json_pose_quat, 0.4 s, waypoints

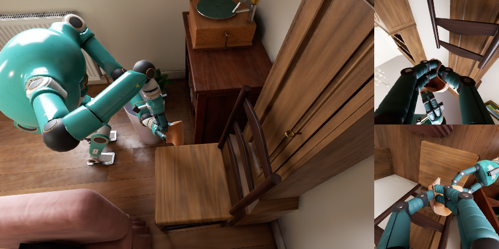R 559 -380 830, 17 -32 -93, -25 90 -35, 0, tips 0 -13 143, 12 2 144, -12 4 145. L 595 -344 703, 60 -69 40, 70 70 17, 0, tips 0 8 146, 12 -4 147, -12 -4 148. Camera 601 -813 1502, 6 55 -84, 100 -10 0
{"right": {"position": [0.559, -0.380, 0.830], "rotation": [0.063, -0.139, 0.973, -0.172], "gripper": 0.000, "thumb": [0.000, -0.013, 0.143], "index": [0.012, 0.002, 0.144], "middle": [-0.012, 0.004, 0.145]}, "left": {"position": [0.595, -0.344, 0.703], "rotation": [0.789, 0.272, 0.475, -0.277], "gripper": 0.000, "thumb": [0.000, 0.008, 0.146], "index": [0.012, -0.004, 0.147], "middle": [-0.012, -0.004, 0.148]}}

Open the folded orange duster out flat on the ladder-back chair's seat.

{"right": {"position": [0.577, -0.377, 0.834], "rotation": [0.064, -0.154, 0.971, -0.171], "thumb": [0.000, 0.005, 0.134], "index": [0.012, -0.011, 0.138], "middle": [-0.012, -0.011, 0.137]}, "left": {"position": [0.598, -0.340, 0.709], "rotation": [0.733, 0.220, 0.550, -0.334], "thumb": [0.000, -0.019, 0.131], "index": [0.012, 0.015, 0.136], "middle": [-0.012, 0.019, 0.135]}}
